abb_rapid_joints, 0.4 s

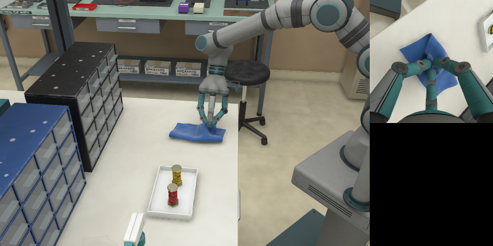R joints -21 20 23 77 29 71 -65, 501 264 52, -29 38 -88, 33 90 28, 5, tips 0 -11 178, 12 7 178, -10 6 178. Camera -307 1006 818, 65 -50 -57, -61 -79 -1
MoveAbsJ [-21.3,20.3,23.0,77.3,29.3,70.7,-64.5], vmax, fine, tool0;
g_MoveTo 5.1;
Set_thumb [0.0,-11.4,177.7];
Set_index [12.2,6.5,178.5];
Set_middle [-10.1,6.1,177.9];

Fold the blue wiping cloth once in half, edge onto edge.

MoveAbsJ [-20.6,20.7,23.9,78.0,29.6,69.1,-66.3], vmax, fine, tool0;
g_MoveTo 0.0;
Set_thumb [0.0,2.3,169.9];
Set_index [-6.2,-3.7,166.1];
Set_middle [7.8,-5.0,166.0];
